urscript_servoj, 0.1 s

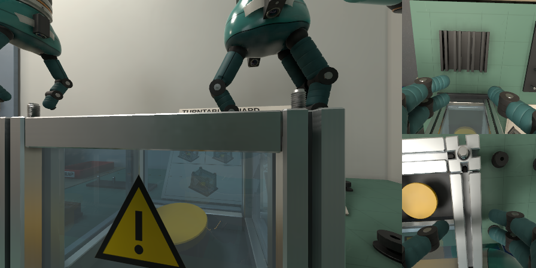R joints 134 75 -79 134 -59 87 24, 316 -146 185, -1 -2 -100, -46 -89 2, 45, tips 0 -32 145, 12 30 146, -12 31 147. L joints 131 69 -84 94 -65 98 26, 498 194 237, -1 0 -100, 88 -48 -1, 43, tips 0 31 145, 12 -30 146, -12 -30 146. Torso joints 418. Base. Head -17 0. Camera 187 -27 173, 96 -30 0, -30 -96 0
servoj([2.3315, 1.3117, -1.3844, 2.3467, -1.0235, 1.5197, 0.4253]) # right
rq_move(163) # right
set_thumb([0.000, -0.032, 0.145]) # right
set_index([0.012, 0.030, 0.146]) # right
set_middle([-0.012, 0.031, 0.147]) # right
servoj([2.2914, 1.2088, -1.4662, 1.6362, -1.1341, 1.7138, 0.4459]) # left
rq_move(167) # left
set_thumb([0.000, 0.031, 0.145]) # left
set_index([0.012, -0.030, 0.146]) # left
set_middle([-0.012, -0.030, 0.146]) # left
set_torso([0.418])
set_base([0.000, 0.000, 0.0000])
set_head([-0.2998, -0.0001])

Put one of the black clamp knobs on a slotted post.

servoj([2.3577, 1.3191, -1.3587, 2.3176, -0.9795, 1.5578, 0.4104]) # right
rq_move(162) # right
set_index([0.012, 0.031, 0.146]) # right
set_middle([-0.012, 0.032, 0.147]) # right
set_index([0.012, -0.029, 0.146]) # left
set_middle([-0.012, -0.029, 0.146]) # left
set_base([0.000, 0.000, -0.0002])
set_head([-0.2970, -0.0003])
